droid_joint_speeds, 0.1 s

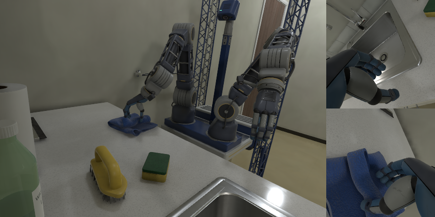R joints -18 14 7 118 -50 55 115, 622 -64 951, 0 0 -100, 53 -85 0, 47, tips 13 9 104, 18 69 105, 3 68 105, -11 68 103. L joints -61 -27 -84 114 -37 35 13, 560 407 1048, 0 0 -100, -94 -35 0, 40, tips 13 -13 105, 18 -66 105, 3 -66 105, -11 -66 102. Torso joints 446. Camera 1083 568 1245, -68 -67 -30, -72 69 7

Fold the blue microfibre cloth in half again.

[-0.10, 0.13, 0.05, -0.21, 0.06, 0.14, 0.03, 0.42, 0.000, 0.000, 0.000, 0.000, 0.000, 0.000, 0.000, 0.000, 0.000, 0.000, 0.000, 0.000, 0.00, 0.00, 0.00, 0.00, 0.00, 0.00, 0.00, 0.50, 0.000, 0.000, 0.000, 0.000, 0.000, 0.000, 0.000, 0.000, 0.000, 0.000, 0.000, 0.000, 0.000]
